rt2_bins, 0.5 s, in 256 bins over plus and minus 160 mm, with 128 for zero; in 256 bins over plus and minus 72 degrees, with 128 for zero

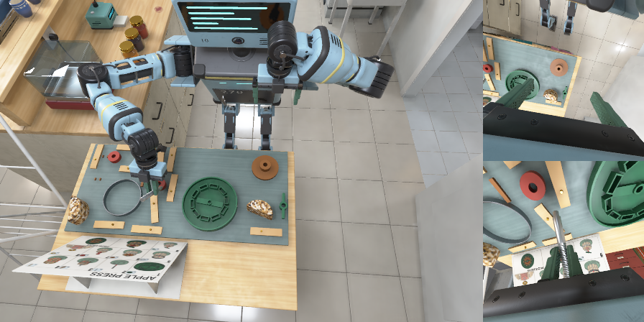R 579 -295 158, 45 -6 -89, 8 100 -3, 15. L 344 123 396, 0 0 -100, 0 100 0, 110. Base. Camera 893 87 1051, -45 -7 -89, -8 100 -4

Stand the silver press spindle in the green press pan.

0 135 232 129 126 94 126 255 128 128 128 128 128 128 0 128 128 128
